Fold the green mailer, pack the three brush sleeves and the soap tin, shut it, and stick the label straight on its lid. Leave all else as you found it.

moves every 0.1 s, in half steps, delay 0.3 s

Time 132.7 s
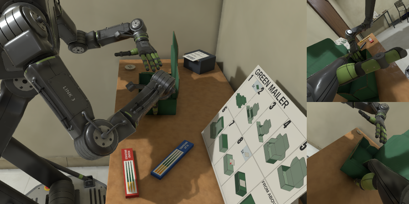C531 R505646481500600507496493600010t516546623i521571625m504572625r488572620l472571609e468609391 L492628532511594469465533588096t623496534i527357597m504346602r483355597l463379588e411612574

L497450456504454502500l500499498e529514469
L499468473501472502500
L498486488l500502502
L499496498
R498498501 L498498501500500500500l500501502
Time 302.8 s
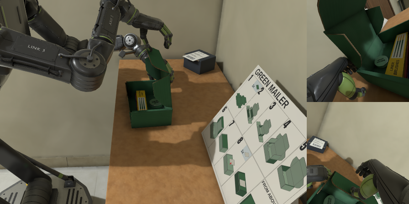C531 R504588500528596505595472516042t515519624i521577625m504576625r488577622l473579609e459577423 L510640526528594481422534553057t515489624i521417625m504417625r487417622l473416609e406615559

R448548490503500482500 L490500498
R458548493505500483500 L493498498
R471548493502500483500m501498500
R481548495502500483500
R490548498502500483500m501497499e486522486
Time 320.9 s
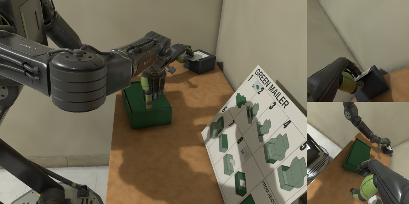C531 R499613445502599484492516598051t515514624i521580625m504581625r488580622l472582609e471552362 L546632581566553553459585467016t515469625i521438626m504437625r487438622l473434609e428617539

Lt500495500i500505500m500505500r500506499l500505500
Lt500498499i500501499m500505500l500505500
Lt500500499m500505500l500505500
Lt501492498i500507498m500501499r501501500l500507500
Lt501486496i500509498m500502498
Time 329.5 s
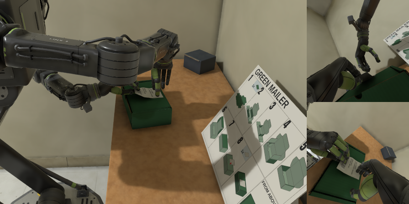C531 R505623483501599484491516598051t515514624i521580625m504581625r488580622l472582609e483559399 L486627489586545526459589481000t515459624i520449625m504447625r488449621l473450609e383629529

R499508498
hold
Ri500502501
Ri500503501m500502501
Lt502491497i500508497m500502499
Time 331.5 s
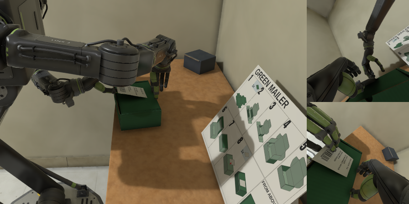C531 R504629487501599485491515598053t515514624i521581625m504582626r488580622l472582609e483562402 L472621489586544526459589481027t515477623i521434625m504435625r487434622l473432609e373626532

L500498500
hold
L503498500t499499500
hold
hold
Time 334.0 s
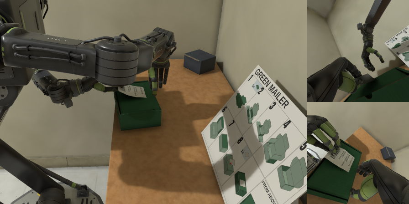C531 R503621480501599484491516598052t515514624i521580625m504581626r488580622l472582609e483558395 L471623488586544524459589482000t515463623i521452625m504448624r487452622l473450609e372626534

Li499508497
hold
hold
R489494468500502500500e495490465 L506484501500500503500m500503499
R481488438e490486436 L516472500498500507500
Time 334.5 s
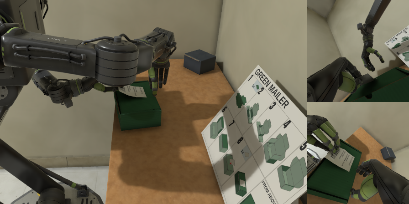C531 R503621480501599484491516598052t515514624i521580625m504581626r488580622l472582609e483558394 L471623488586544524459589482000t515463623i520453624m504449624r487453621l473451609e372626534

R482488430500502500500e486488432 L521464501498500507500
R482492440500502500500e485488440 L524464501498500507500
R489494465e491494466 L524464501498500510500e521510485
L524466501498500510500e523508481
L523472500
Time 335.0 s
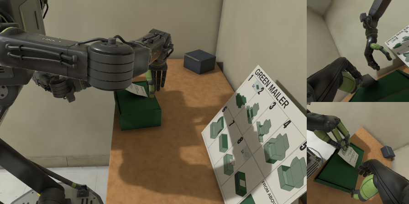C531 R500620470501599484493516599052t515514624i521580625m504581626r488580622l472582609e481555384 L474618489585548523456588481000t515463623i520453625m504450625r487453621l473451609e373626532

R497500503 L520480496
L513488494
L509496495
L506498498
hold
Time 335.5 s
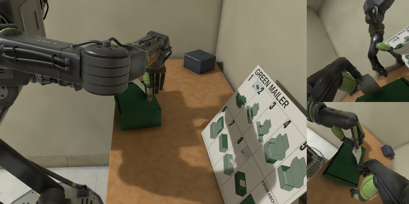C531 R499619466501599484493516599052t515514624i521580625m504581626r488580622l472582609e479555380 L481611488581553523450584480000t515463623i520453625m504450625r487453621l473451609e379628527

hold
hold
hold
L497500500
hold
hold
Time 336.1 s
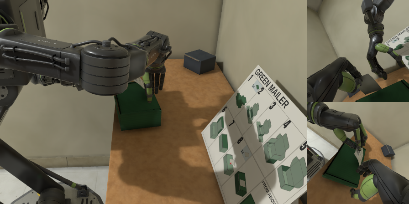C531 R499619466501599484493516599052t515514624i521580625m504581626r488580622l472582609e479555380 L483610488582553523451585480000t515463623i520453625m504450625r487453621l473451609e381629526

R498500501 L497498503
hold
hold
L503504500490504498500
L506510501485506497500
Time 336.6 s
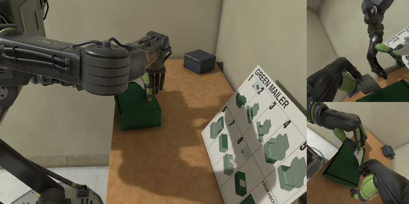C531 R499619466501599484493516599052t515514624i521580625m504581626r488580622l472582609e479555380 L483610488582553523451585480000t515463623i520453625m504450625r487453621l473451609e381629526

L503512503490504498500
L497512503496500498500
L486520499
L476528496
L473532496
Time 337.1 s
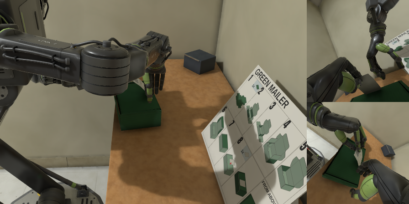C531 R499619466501599484493516599052t515514624i521580625m504581626r488580622l472582609e480555380 L484613488583553516451584475000t515463623i520453625m504450625r487453621l473451609e380628528

L475534495
L481530495500500503500
L485528494
L489522496498500504500
L492516499498500504500
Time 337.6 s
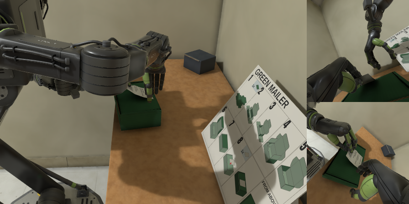C531 R499619466501599484493516599052t515514624i521580625m504581626r488580622l472582609e479555380 L479620487583553516452584475000t515463623i520453625m504450625r487453621l473451609e376627530

L496508501500500503500
L497502500
hold
hold
R493502523500498500500
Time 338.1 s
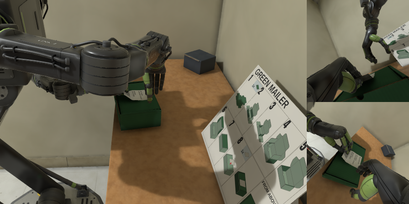C531 R499619466501599484493516599052t515514624i521580625m504581626r488580622l472582609e479555380 L476626486581556516449582474000t515463623i520453625m504450625r487453621l473451609e373627530

R488506549500494500500
R486510565500492500500
R484512572500492500500
R481514572500492500500e510510569
R483516565500492500500e506510565
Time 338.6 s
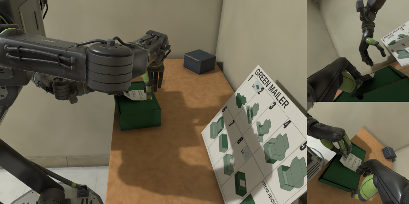C531 R498621473501599484490516598052t515514624i521580625m504581626r488580622l472582609e481556384 L476626486581556516449582474000t515463623i520453625m504450625r487453621l473451609e373627530

R488526543502494499500e503514544
R494532518
R497524503
R499516498
R499510498
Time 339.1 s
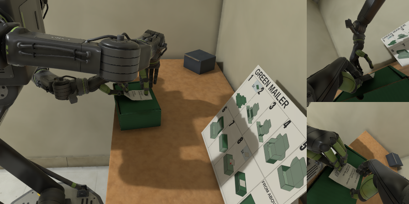C531 R495627489502599484484516597052t515514624i521580625m504581626r488580622l472582609e483559401 L476626486581556516449582474000t515463623i520453625m504450625r487453621l473451609e373627530

R500506497m500501500
R499496496
R501488489497500500500i500501501
R511486453
R518490418
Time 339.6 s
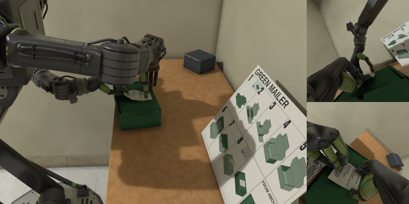C531 R494629489503599486484515598051t515514624i521580625m504579625r488580622l472582609e483562402 L476626486581556516449582474000t515463623i520453625m504450625r487453621l473451609e373627530

R511504434
R503518475
R499514498
Ri500501500
R500498500
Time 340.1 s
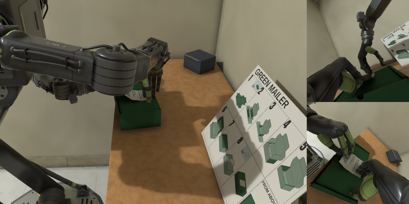C531 R497629476503599485484515598052t515514624i521580626m504580625r488580622l472582609e482561391 L476626486581556516449582474000t515463623i520453625m504450625r487453621l473451609e373627530

R500490500500500500500
R499492514513500503500e498506494
R497500525524500504500e494524489
R497512518521500504500e494530492
R497520505514500501500
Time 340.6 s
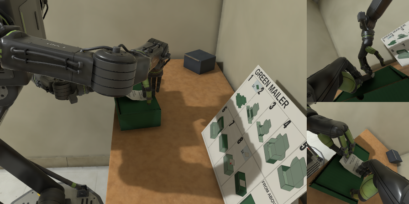C531 R498628477502599487484513598052t515514624i521580626m504580625r488580622l472582609e482562390 L476626486581556516449582474000t515463623i520453625m504450625r487453621l473451609e373627530

R500514500
hold
Rt500500501m500501501
Ri499501500
hold
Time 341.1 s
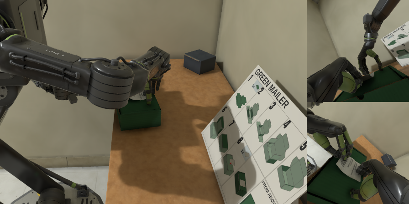C531 R497630481500600501483499599051t515514624i521580625m504580625r488580622l472582609e480567388 L476626486581556516449582474000t515463623i520453625m504450625r487453621l473451609e373627530

Rm500502501
Rt499499500 L500498500t502492498i500507497
L503494503t501497499i500502499m500501500
L508490506500500503500t500501500i500499500m500499500r500499500l500499500
L512494506498502523500t500503500i499497501m500496500r500496500l500496500e507504489
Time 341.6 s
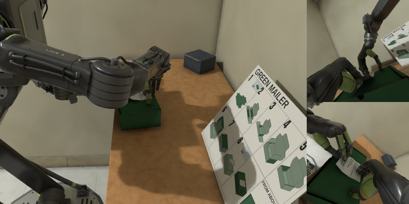C531 R497630481500600501483499599051t515514625i521581625m504579625r488580622l472582609e480567388 L476626486581556516449582474000t515463623i520453625m504450625r487453621l473451609e373627530

Rm500503502 L514498504495502545500t500505500i499495501m500494500r500494500l500495500e510508471
L513500503494504556500t500514500i500482500m500485500r499482501l499484501e535512474
Ri501499500 L511504501493506558500t500516501r500484501l499487500e577512497
R497510497498500501500 L510508500492508560500t500515501m500491501r500489500l500487500e608508513
Rm500504501 L509508498493510558500t500510501r501495500l501493500e606502504
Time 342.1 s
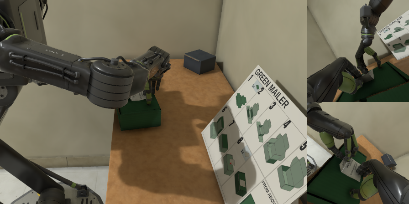C531 R497630481500600501484499599052t515513625i521581625m504579625r488580622l472582609e480567388 L478626487567573514432568472005t515467623i520449625m504445625r487449621l473447609e375628527

L505504496496506537500t501506500e563498495
Lt501504500l500498500
R497510497 Lt501503500
Lt502502501
hold
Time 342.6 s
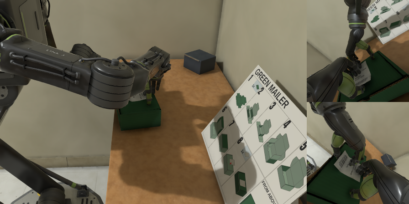C531 R497630481500600501484499599052t515513625i521580625m504579625r488580622l472582609e480567388 L480628487531595507409532475033t514482624i521433625m504434626r488434622l473431610e397629527

Rm499505502 Lt501500501
Lt501499500
Lt501498500
Lt501497500
Rm500505501
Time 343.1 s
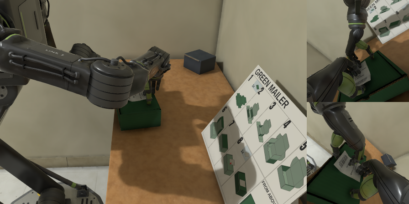C531 R497630481500600501484499599051t515513624i522580625m504580625r488580622l472582609e480567388 L479628487530595507408531475034t515482625i521433625m504434626r488433622l473430609e397629526

Lt500497500
hold
Rt499499499m500505501 L496498501t500498500
L489498499
L486498499t499498500
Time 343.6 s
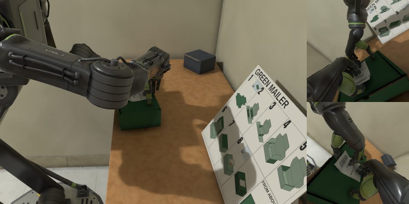C531 R497630481500600502484499599051t515514624i522580625m504580625r488580622l472582609e480567388 L479629487530595507408531475030t516479625i521433625m504434626r488433622l473430609e397629526

Rt499499500i499500500 L485496497t499496500
Rm500506502 L485496497
Rt500499501 L485494497t500497500
Ri500501500 L486494499
L489496499
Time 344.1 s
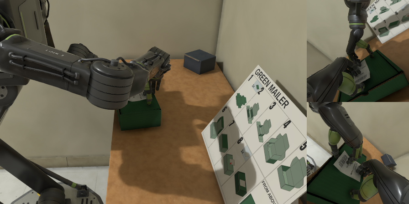C531 R497630481500600502484498599052t515513624i521580625m504580625r488580622l472582609e480567388 L476628486530595507408531475027t515475625i521433625m504434626r488433622l473430609e395629526

L493498498
hold
Rm499506502
hold
hold
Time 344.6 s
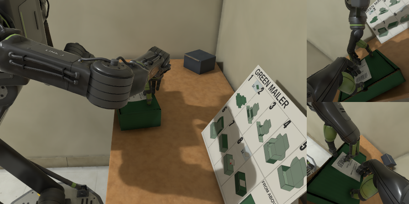C531 R497630481500600501484499599052t515514624i521581625m504580625r488580622l472582609e480567388 L474627485530595507408531475025t515473625i521433625m504434626r488433622l473430609e393629525

hold
hold
L501498502
Rt501499500
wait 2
R499504498 L491494502503504495500t500511500i500489501m500489500r500489500l500490500
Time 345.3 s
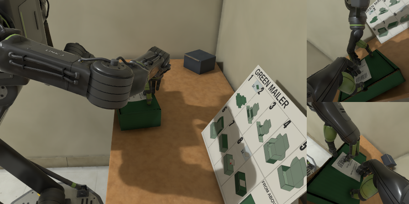C531 R497630481500600502483498599052t514513624i521581625m504580625r488580622l472582609e480567388 L474627485530595507408531475025t515473625i521433625m504434626r488433622l473430609e394629525

R497498500 L484490503506506488500t500514500i500486501m500486500r500486500l500487500
R497490500 L477506500506502482500t500512500r500489500
R498482501 L476524496507500477500r500495500
R498478501t500501500m500498499 L482532497507500477500
R497482500m501495498 L493530498505500481500
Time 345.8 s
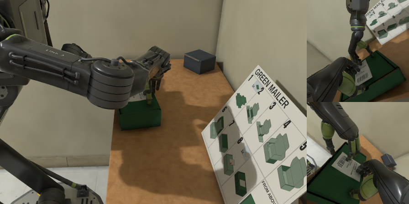C531 R497630481500600501484499599054t515513624i521581625m503584627r488580622l472582609e480567387 L472626486536593509410537478046t515484625i521422626m504422626r488422622l472420610e392629528

R500490500 L503520500
R503496500 L511510501500502497500
R508498501m500499500 L519502505
R513498503 L521500506
R518498506 L522498508e524502504
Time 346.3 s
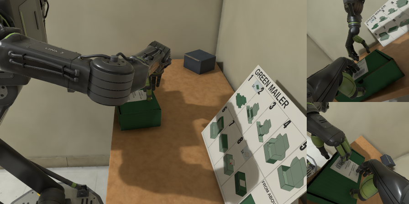C531 R498626481500600501484499599053t515513624i521581625m504581625r488580622l472582609e480565387 L471633485550586512417551480052t515487625i521420626m504420626r488420622l473418609e383627534

R522498505 L523498507e527502504
R522498505 L525498505t500499500
R521498506 L522498505
R517500505 L517498505
R510498502 L508498504
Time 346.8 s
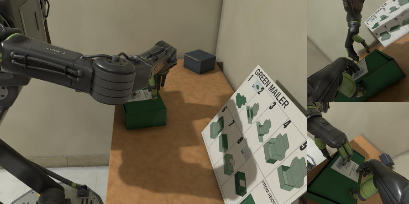C531 R502626482500600500484500599052t515514624i521581625m504581625r488580622l472582609e481566390 L477634487550586512417551480053t515488625i521420626m504420626r488420622l473418609e388627536

R503498500 Lt500499499i500500499
hold
L499498498
Lt500498500
hold
hold
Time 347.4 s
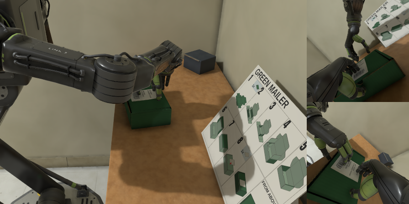C531 R506626483500600500483499599052t515514624i521581625m504581625r488580622l472582609e481567393 L481634488550586512417551480052t515487624i521420625m504420626r488420622l473418609e390627536

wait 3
R499498493 L487480500501498489500
R501498486497500500500 L477462503505496478500t500499501
R503502487482498497500 L475448510509498467500t500500501
R505508493469496494500e511466545 L485442525510500461500t500501500e484484541
R504514499478496495500 L506450555508500468500e498476561
R503516500490500498500i500499500 L529464577507500477500e508468573
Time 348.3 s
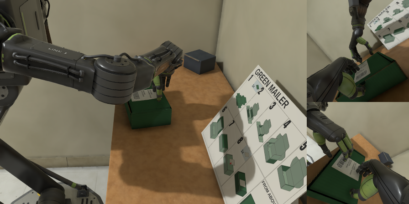C531 R507626481500600500484500599052t515514624i521581625m504581625r488580622l472582609e481567392 L479630488557581514421558480051t515486624i521420625m504420626r488420622l473418609e388627536

L539474587506500482500e512462578
R499504496500500500500i500501500 L541478588504500486500e511458576
R499498496 L543482591502500490500e509452575
R493490495 L544486596501500494500e508446571
R458490490 L545488597e507444566
